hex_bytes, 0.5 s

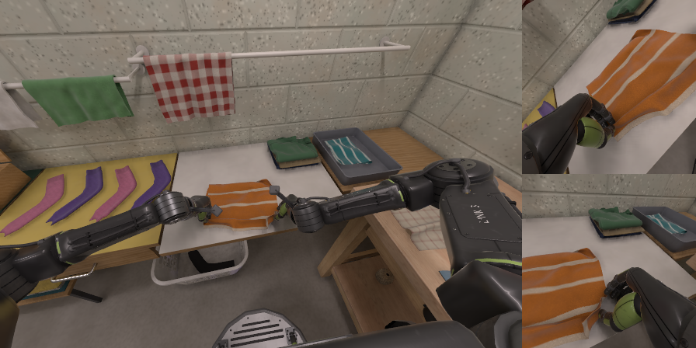R 64 554 352, -45 88 12, 46 11 88, 28, tips 15 25 124, 21 69 125, 4 69 125, -13 69 122, -28 71 109. L -196 562 329, -1 100 -8, -6 -8 -99, 0, tips 16 -46 122, 21 -59 125, 4 -55 124, -12 -54 121, -27 -56 110. Base. Head -8 45. Camera 587, 0 71 71, 100 0 0

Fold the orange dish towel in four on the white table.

76A82175380B571503A497FF7ED8008018218007FF82180180081580080181D800800800800800800800FFF800800800800800800800800800800800800800800800800800800800800
